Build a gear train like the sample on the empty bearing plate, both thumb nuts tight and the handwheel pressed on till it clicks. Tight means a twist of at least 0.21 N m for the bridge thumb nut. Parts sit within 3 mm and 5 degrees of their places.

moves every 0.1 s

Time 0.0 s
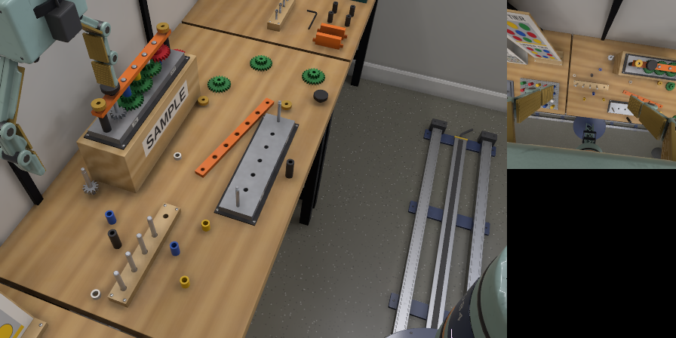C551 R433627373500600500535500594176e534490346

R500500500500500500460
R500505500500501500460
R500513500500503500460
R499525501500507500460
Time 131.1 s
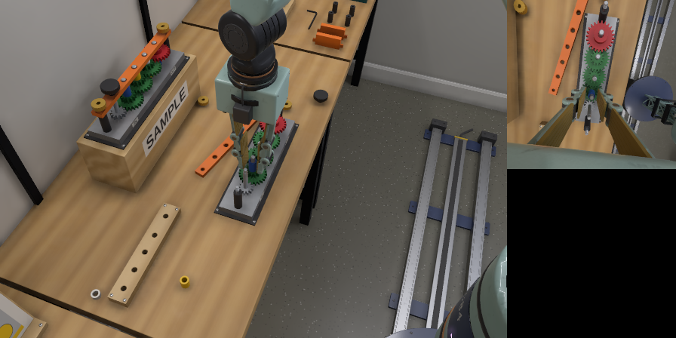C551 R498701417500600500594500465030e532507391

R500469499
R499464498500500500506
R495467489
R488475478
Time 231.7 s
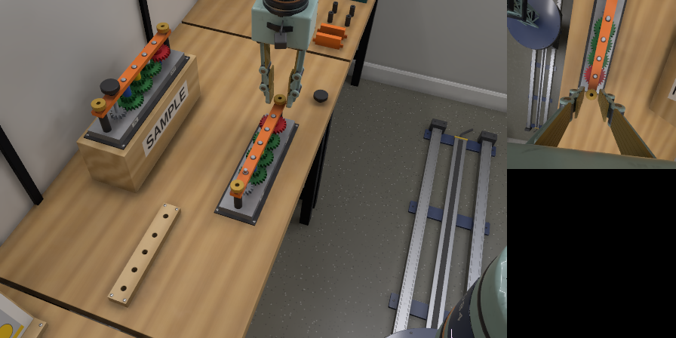C551 R514692460500600500402500521038e552507411

R500500500500459500500
R500500500500459500500
R500500500500461500500
R500500500500476500500
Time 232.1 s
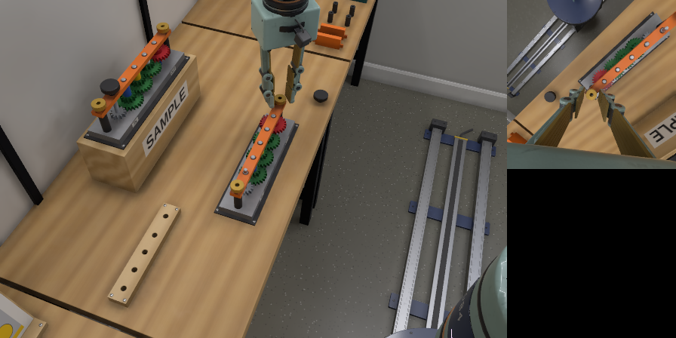C551 R514692460500600500408500461038e552507411

R500500500500492500500
hold
R500500500500501500462
hold
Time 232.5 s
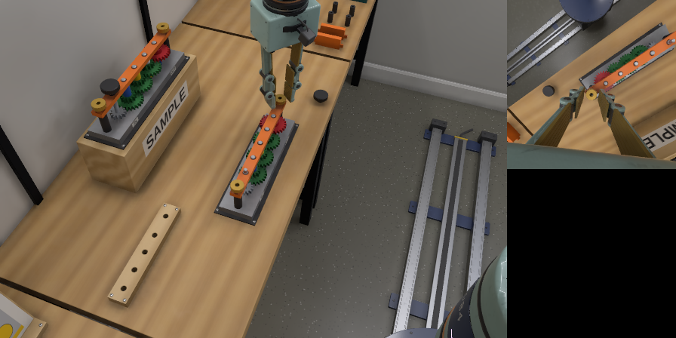C551 R514692460500600500411500454038e552507411

hold
hold
hold
hold
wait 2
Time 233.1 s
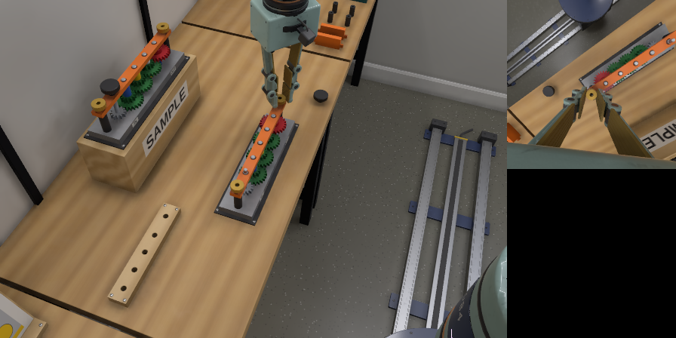C551 R514692460500600500411500455027e552507411

R500500500500517501500
R500500500500534501500
R500500500500541500500
R500500500500541500500
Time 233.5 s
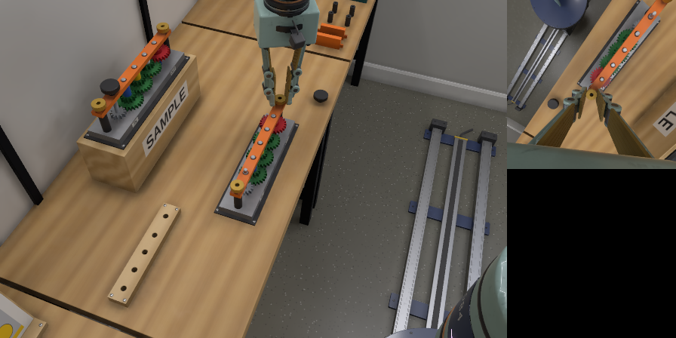C551 R514692460500600500400500493026e552507411

R500500500500541500500
R500500500500541500500
R500500500499541500500
R500500500500542500500
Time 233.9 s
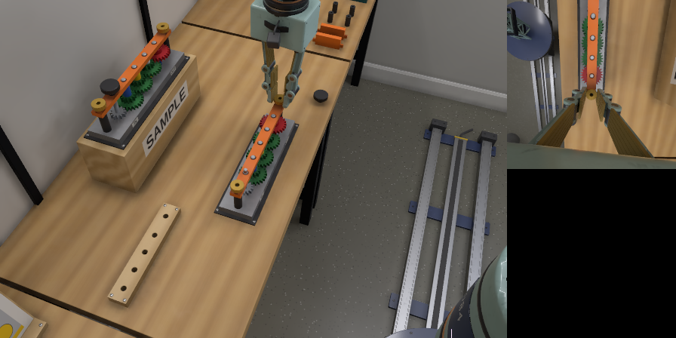C551 R514692460500600500415500553026e552507411

R500500500500542500500
R500500500500541500500
R500500500499541501500
R500500500500541500500
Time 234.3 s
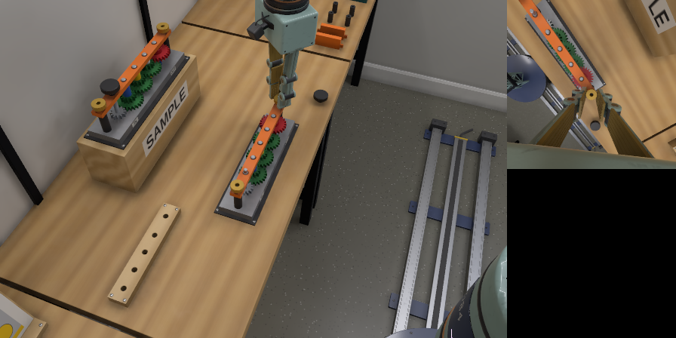C551 R514692460499600499462500593026e552507411

R500500500501541499500
R500500500500541500500
R500500500499541501500
R500500500500541501500
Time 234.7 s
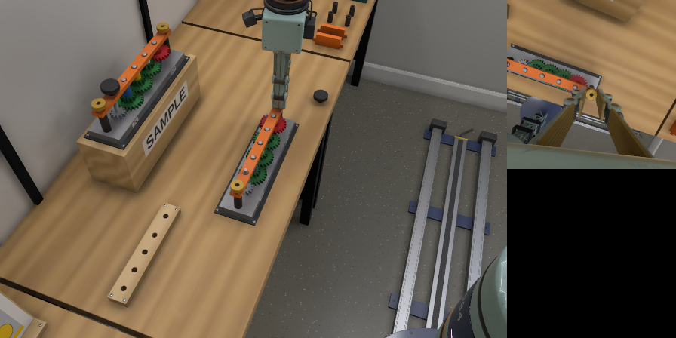C551 R514692460500600500515500599026e552507411

R500500500500541499500
R500500500500541500500
R500500500500541500500
R500500500500541500500
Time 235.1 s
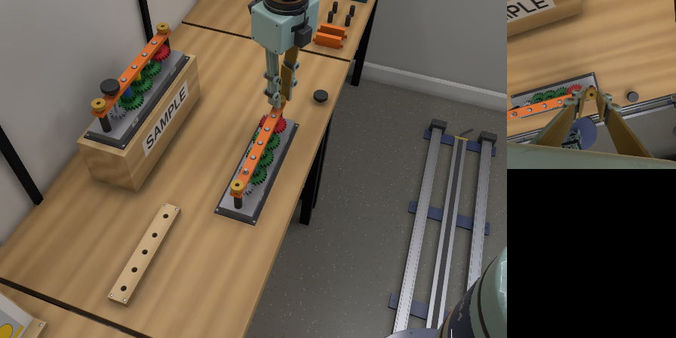C551 R514692460500600500575500566026e552507411

R500500500500542500500
R500500500500541500500
R500500500500541500500
R500500500500542501500
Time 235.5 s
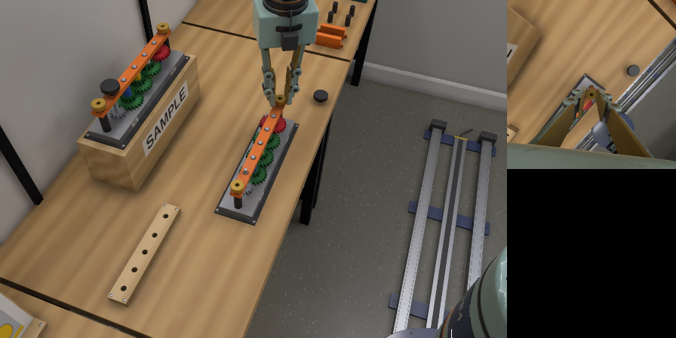C551 R514692460500600500598500517026e552507411

R500500500500542501500
R500500500500541500500
R500500500500541500500
R500500500500541500500
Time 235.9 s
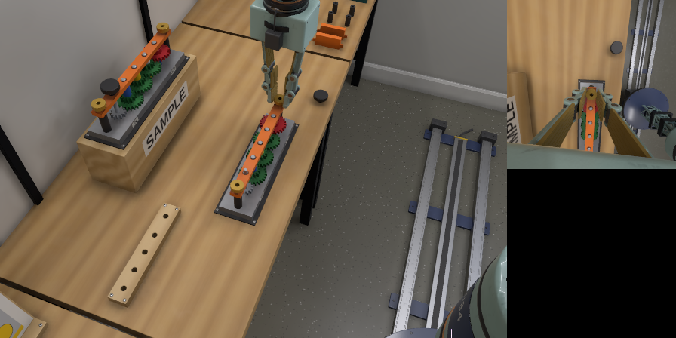C551 R514692460500600500586500449026e552507411

R500500500500541500500
R500500500500541500500
R500500500500541500500
R500500500500541500500
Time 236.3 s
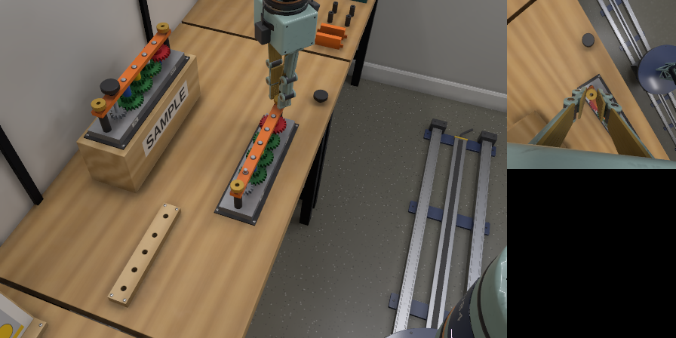C551 R514692460500600500548500412026e552507411

R500500500500542501500
R500500500500541501500
R500500500500541500500
R500500500500541499500
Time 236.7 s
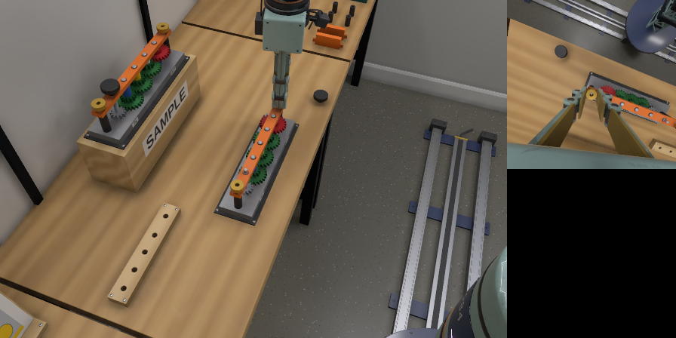C551 R514692460500600500480500402026e552507411

R500500500500541500500
R500500500500538501514
R500500500500524501511
R500500500500509500500
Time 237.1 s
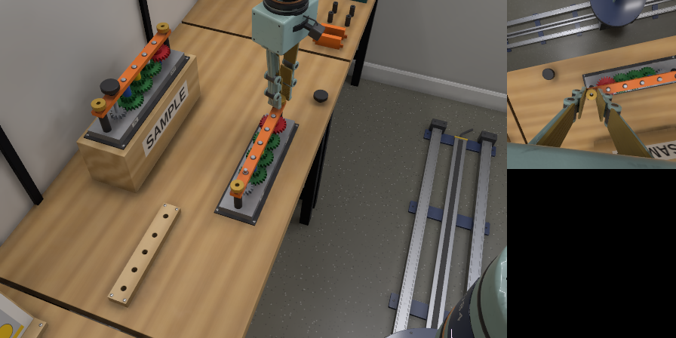C551 R514692460500600500434500425027e552507411

hold
hold
hold
hold
hold
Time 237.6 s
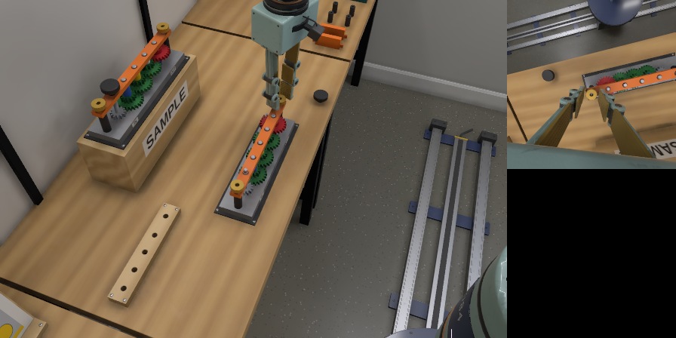C551 R514692460500600500433500426038e552507411

R500500500500482500500
R500500500500465500500
R500500500500459500500
R500500500500459500500
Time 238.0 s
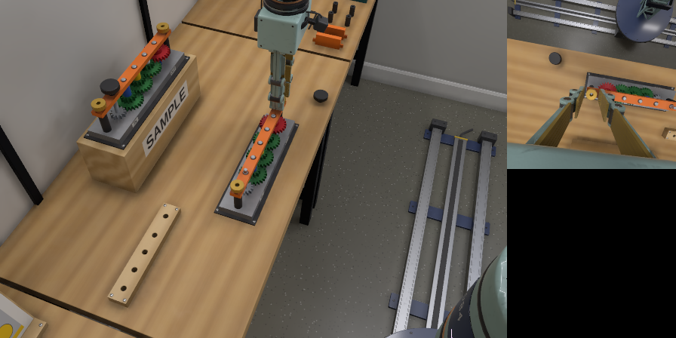C551 R514692460500600500476500403038e552507411

R500500500500459500500
R500500500500458500500
R500500500500458500500
R500500500500459500500
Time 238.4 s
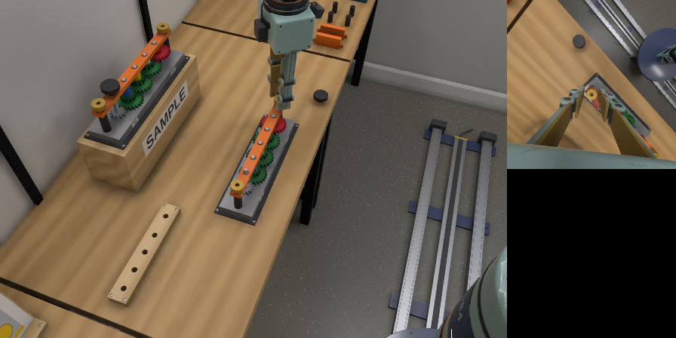C551 R514692460500600500537500407038e552507411

R500500500500459500500
R500500500500459500500
R500500500500459500500
R500500500500459500500
